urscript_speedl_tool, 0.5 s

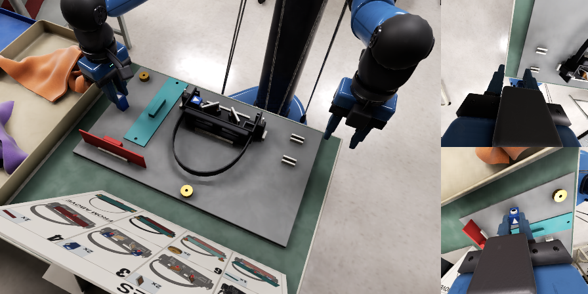R -230 568 481, 0 100 -1, 58 1 81, 21. L 259 511 333, -2 100 -6, -91 1 41, 42. Base. Camera 632, 2 86 51, 100 -3 0

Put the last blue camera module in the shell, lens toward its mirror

speedl(in_tool([-0.062, 0.025, -0.078, 0.00, 0.00, -0.03]), a=5) # right
rq_move(229) # right
speedl(in_tool([0.000, 0.000, 0.000, 0.00, 0.00, 0.00]), a=5) # left
rq_move(142) # left
set_base([0.000, 0.000, 0.000])
